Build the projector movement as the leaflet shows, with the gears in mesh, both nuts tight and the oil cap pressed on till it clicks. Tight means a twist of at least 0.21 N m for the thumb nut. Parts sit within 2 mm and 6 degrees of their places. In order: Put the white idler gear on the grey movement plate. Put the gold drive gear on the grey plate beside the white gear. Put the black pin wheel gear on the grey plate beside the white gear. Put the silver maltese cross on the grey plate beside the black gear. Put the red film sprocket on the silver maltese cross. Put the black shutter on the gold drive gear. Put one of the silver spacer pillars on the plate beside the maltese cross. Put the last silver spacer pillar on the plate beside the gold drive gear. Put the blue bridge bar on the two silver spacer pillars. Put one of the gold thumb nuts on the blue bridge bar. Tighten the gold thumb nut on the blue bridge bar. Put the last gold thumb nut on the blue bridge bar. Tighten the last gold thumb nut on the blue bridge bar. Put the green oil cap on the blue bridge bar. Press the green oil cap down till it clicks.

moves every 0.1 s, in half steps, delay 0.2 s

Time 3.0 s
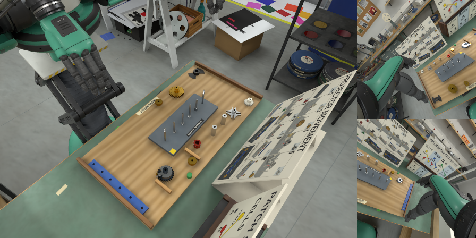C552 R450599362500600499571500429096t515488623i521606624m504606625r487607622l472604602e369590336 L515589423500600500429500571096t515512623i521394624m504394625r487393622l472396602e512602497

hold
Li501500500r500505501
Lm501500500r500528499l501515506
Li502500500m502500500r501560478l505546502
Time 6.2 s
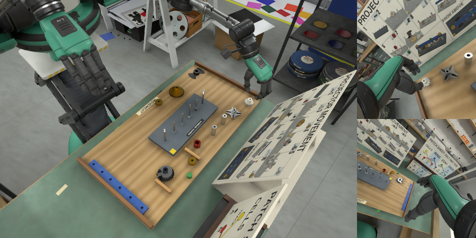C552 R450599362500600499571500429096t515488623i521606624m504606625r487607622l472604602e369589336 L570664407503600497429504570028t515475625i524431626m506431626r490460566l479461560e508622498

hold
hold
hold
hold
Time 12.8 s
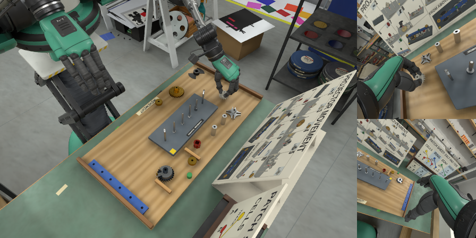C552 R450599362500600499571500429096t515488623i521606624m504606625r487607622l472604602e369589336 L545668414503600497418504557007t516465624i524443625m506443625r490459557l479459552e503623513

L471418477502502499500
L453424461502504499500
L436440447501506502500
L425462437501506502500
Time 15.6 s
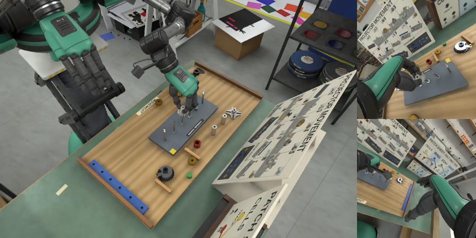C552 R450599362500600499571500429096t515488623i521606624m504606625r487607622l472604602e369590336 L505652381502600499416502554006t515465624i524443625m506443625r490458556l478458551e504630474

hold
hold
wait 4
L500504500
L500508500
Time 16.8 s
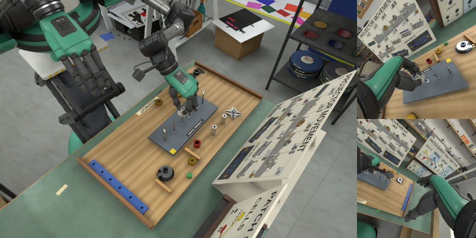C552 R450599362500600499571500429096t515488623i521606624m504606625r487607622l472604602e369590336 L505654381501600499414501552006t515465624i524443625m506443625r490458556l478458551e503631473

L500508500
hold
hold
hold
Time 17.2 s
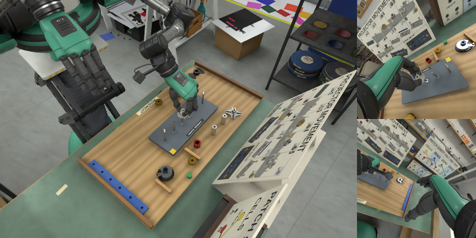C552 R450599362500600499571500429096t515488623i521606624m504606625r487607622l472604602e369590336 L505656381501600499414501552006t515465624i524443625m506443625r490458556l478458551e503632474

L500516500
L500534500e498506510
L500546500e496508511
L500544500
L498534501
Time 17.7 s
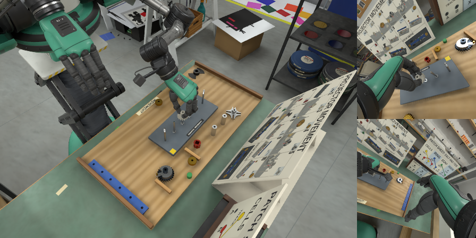C552 R450599362500600499571500429096t515488623i521606624m504606625r487607622l472604602e369590336 L505659381501600499414501552006t515464624i524443625m506443625r490458556l478458551e503633475

L498524501t498489496i498506498m500505498r500499500
L500512500
hold
hold
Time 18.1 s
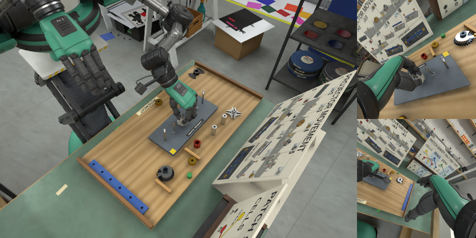C552 R450599362500600499571500429096t515488623i521606624m504606625r487607622l472604602e369589336 L505667381501600499414501552006t515464624i524443625m506443625r490458556l478458551e501635476

Lt500494498i500503499m500502499
L500498500t501500500i501500500m500501500
L500496500t500501500i500499500m500499500
Lt500501500i499498500m500498500
L500496500t499502500i499498500m500497500
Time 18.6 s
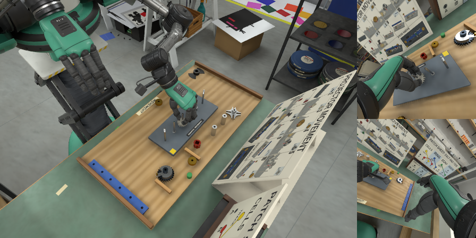C552 R450599362500600499571500429096t515488623i521606624m504606625r487607622l472604602e369589336 L505667381501600499414501552008t515465624i524443625m506442626r490457556l478458551e501635476

L498492501t500503500i500497500m500497500
L498482501t500507500i500492500m500492500r500501502l500501503
L500468503r500502506
L499454508i500495500r500500505l501502506
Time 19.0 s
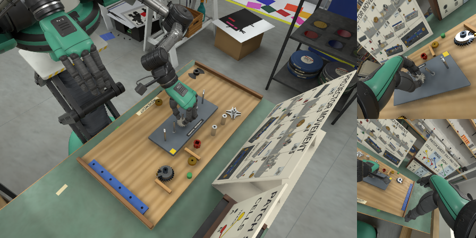C552 R450599362500600499571500429096t515488623i521606624m504606625r487607622l472604602e369589336 L505666381501600499414501552013t515468624i523440625m506439626r490457556l478458551e502635476

L498446517r500501503l500501503
L498452523r500500502l500500503
L498468523r500500502l500500502
L498486517r500500502
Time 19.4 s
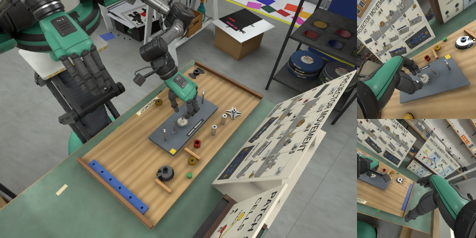C552 R450599362500600500571500429096t515488623i521606624m504606625r487607622l472604602e369589336 L505658382501600499414502552025t515474624i523433625m506432626r490459562l478460556e503632476

Lr500500502
Lr500500502l501500501
Lr500500502
Li500499500
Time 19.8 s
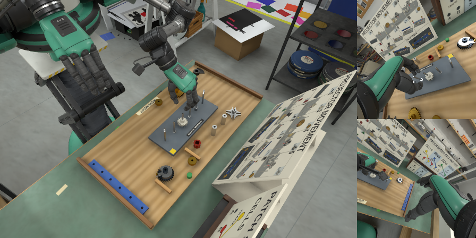C552 R450599362500600499571500429096t515488623i521606624m504606625r487607622l472604602e369589336 L505654386501600499414502552026t515474624i523433625m506432626r490459564l478460558e504631478

Lt500504501i500494502m500504497
Lt500515502i498481502m499516486
Lt500528501i495471500m499522469r500501500
Lt500532498i495470497m500518459l500501501
Lt500524496i494479496m501508465
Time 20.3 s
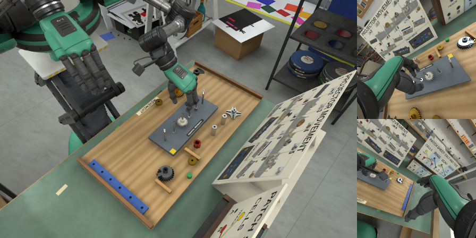C552 R450599362500600499571500429096t515488623i521606624m504606625r487607622l472604602e369589336 L505654386501600499414501552035t515483626i523420628m505443617r490459566l479460559e504631478

Li496490497m501502483
Lm501501494
Lm500500497
hold
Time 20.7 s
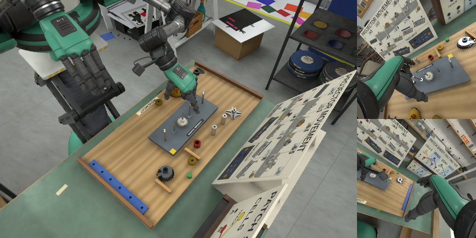C552 R450599362500600499571500429096t515488623i521606624m504606625r487607622l472604602e369589336 L505654386501600499414501552070t515511623i516395624m506457577r490460566l479461560e504631478

Lt501498501i500502501
L499494511500496500500t501487502i500513502
L497486528500490500500t500482502i499518502
L495486551500480500500
L492496572501472502500t500489500i500510500e506498539
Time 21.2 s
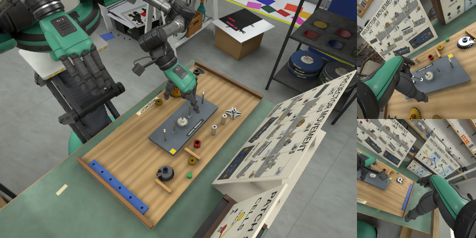C552 R450599362500600500571500429096t515488623i521606624m504606625r487607622l472604602e369589336 L505653386501600499414501551066t515509624i515398625m506456574r490460566l479461560e504631478

L489510587500468500500t500488500i500511500
L488518595499464496500t500487500i500511500
L489522594499464493500t500489500i500511500
L489526587500468490500t500491500i500512500e503482560
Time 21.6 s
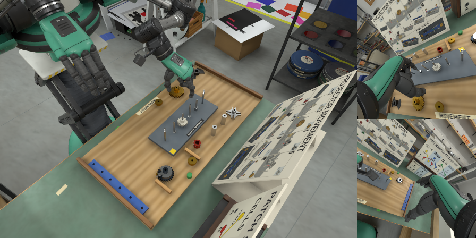C552 R450599362500600500571500429096t515488623i521606624m504606625r487607622l472604602e369590336 L503653400501600499406502535038t515490625i515416626m506456574r490460566l479461560e505631486

L490532570499474493500t500491500i500513500e508470550
L494534549502482496500t500490500i500507500e504482533
L496526527502490499500t500496500i500506500
L498510510t500495500
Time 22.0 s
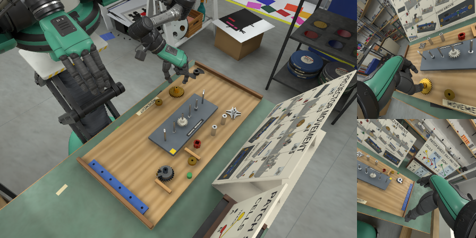C552 R450599362500600499571500429096t515488623i521606624m504606625r487607622l472604602e369589336 L501658418508600498401508512018t515478625i515431626m506457574r490460566l479461560e505629499

Lt501497499i501507499
L500500500t501491497i502509497m500500497r500499498l500499498
Lt500499500i500499500m501500500r500500501l501500500
Li499496501m500500501r500500501
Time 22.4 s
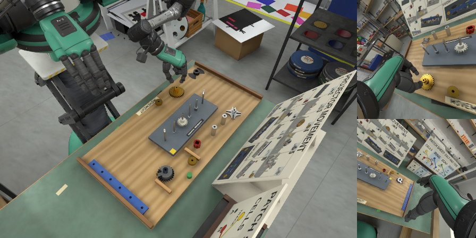C552 R450599362500600499571500429096t515488623i521606624m504606625r487607622l472604602e369590336 L501661421508600499401508508008t515471625i515437626m506457574r490460566l479461560e505629501

Ll500500501
hold
hold
L500502500
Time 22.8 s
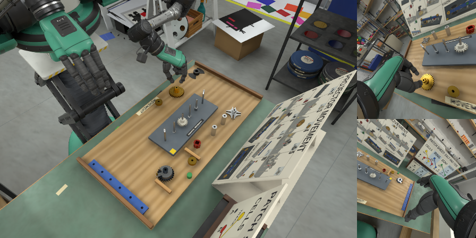C552 R450599362500600499571500429096t515488623i521606624m504606625r487607622l472604602e369590336 L501661421508600499401508508008t515470625i515437626m506457575r490460566l479461560e505629501

L500514500
L498526501
L498532501
L500530500
L500526500501500502500
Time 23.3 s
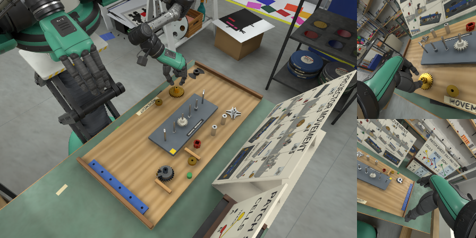C552 R450599362500600499571500429096t515488623i521606624m504606625r487607622l472604602e369590336 L501665421508600499401508508008t515470625i515437626m506457575r490460566l478461560e504629502

L500520500
L498510501500500500500
hold
L500500500
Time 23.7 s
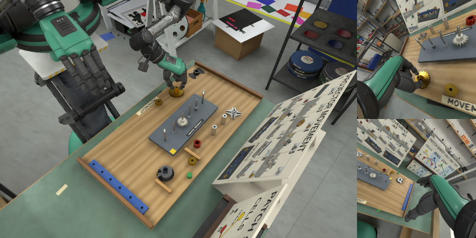C552 R450599362500600499571500429096t515488623i521606624m504606625r487607622l472604602e369590336 L501670421508600500401508508008t515470625i515437626m506457575r490460566l478461560e503631503

L500500500
Lt500496500i500504500
Lt500498500i501506500
Li501507500
Lt500496499i500503499
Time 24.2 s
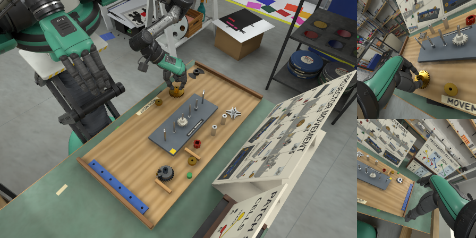C552 R450599362500600499571500429096t515488623i521606624m504606625r487607622l472604602e369590336 L500670421508600499401508508006t515469625i515439626m506457575r490460566l478461560e503631503

Lt501492497i501507497m500500498r500500498l500500499
Lt501491498i501507497m500500497r500500497l500500497
Lt501491498i501508497l501500497
Li502509497m500500497r500500497
Lt501491497i502510496m500500497r500500497l501499498
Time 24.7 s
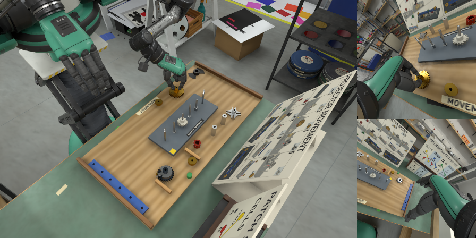C552 R450599362500600499571500429096t515488623i521606624m504606625r487607622l472604602e369590336 L501670421508600499401508508001t515465624i516442625m506456573r490460564l478461558e503631503

Lt501490497i502512496m500500497l500500498
Lt501489497m500500497r500500497l500500498
Lm500500497l500500498
L500494500m500500497r500499497l500499498
L500488500
L500480497m500500497r500499498l500499498
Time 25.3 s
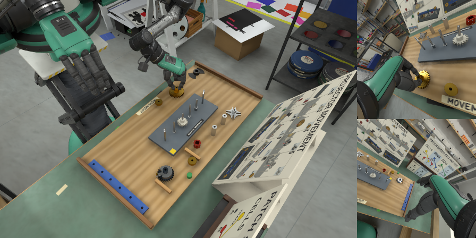C552 R450599362500600499571500429096t515488623i521606624m504606625r487607622l472604602e369590336 L500670421508600499401508508000t515464624i516442625m506456568r490460560l479460554e503631503

L499474493500504500500t501492497i501508497r500499498
L498466476500510500500t501496499i501505499m500499498l500499499
L498458457500516500500t501495498i501505498m500499500r499499500
L499456439500524500500t501493498i501507498e512490454
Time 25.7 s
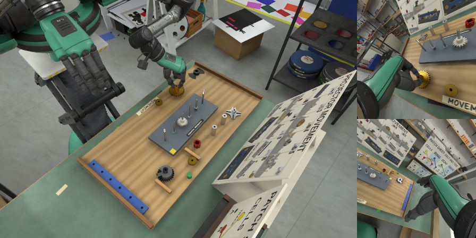C552 R450599362500600499571500429096t515488623i521606624m504606625r487607622l472604602e369590336 L500667421508600499401508509001t515465624i516443625m506456565r490459557l478459552e503630502

L497458427499530498500t501492497i501508497e512488451
L496462423499532498500t501490497i501509497m500500499r500499499e509490448
L495464421500534500500t501489497i501510497e506492448
L496466420500534500500t502488496i502511496l500500499e505490449
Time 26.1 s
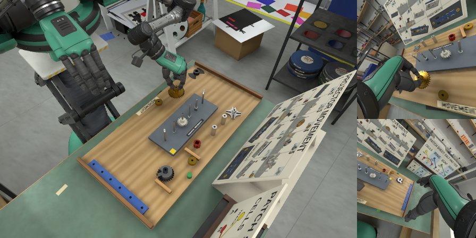C552 R450599362500600499571500429096t515488623i521606624m504606625r487607622l472604602e369589336 L500658409508600498403508525001t515465624i516443625m506455564r490458557l478458552e505629493

L498468419497534500500m500500499e503488453
L498474419497534500500i502512496
L496476420497534500500t501489497
L496482426498532501500
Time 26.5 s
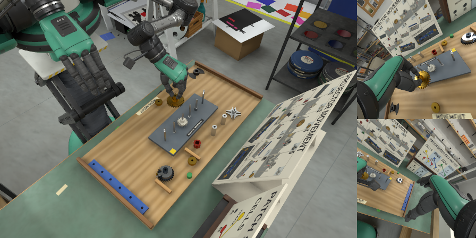C552 R450599362500600499571500429096t515488623i521606624m504606625r487607622l472604602e369589336 L499652392507600497412508548001t515465624i516443625m506455563r490457556l478458551e506627482

L498490434498528501500
L500504453497520500500
L500514472499512498500
L500512487
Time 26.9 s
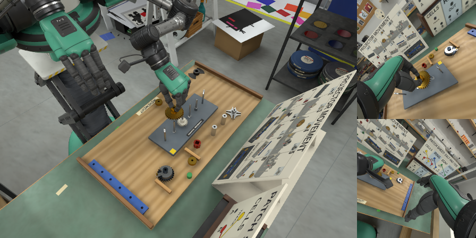C552 R450599362500600499571500429096t515488623i521606624m504606625r487607622l472604602e369589336 L499648376506600495425507566001t515465624i516443625m506455563r490457556l478458551e506625472

hold
hold
L498498501
hold
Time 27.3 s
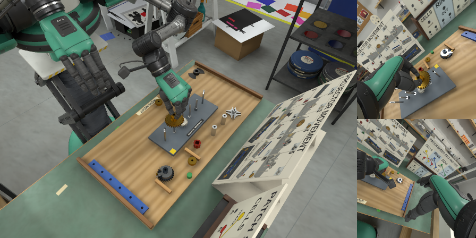C552 R450599362500600499571500429096t515488623i521606624m504606625r487607622l472604602e369589336 L499650372506600495429508570001t515465624i516443625m506455563r490457556l478458551e505626471

hold
hold
L500502500499498506500
L502506499501496507500
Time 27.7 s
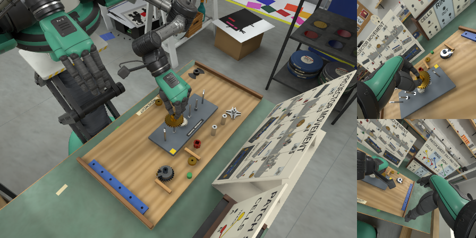C552 R450599362500600500571500429096t515488623i521606624m504606625r487607622l472604602e369589336 L499650372506600495429508570001t515465624i516443625m506455563r490457556l478458551e505626471

L502506499499496506500
L500506500500498503500
L498510501
L498510501
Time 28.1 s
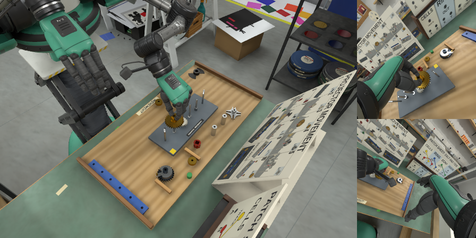C552 R450599362500600499571500429096t515488623i521606624m504606625r487607622l472604602e369589336 L499652372502600495427505568001t515465624i516443625m506455563r490457556l478458551e505626471

L500506500
hold
hold
hold
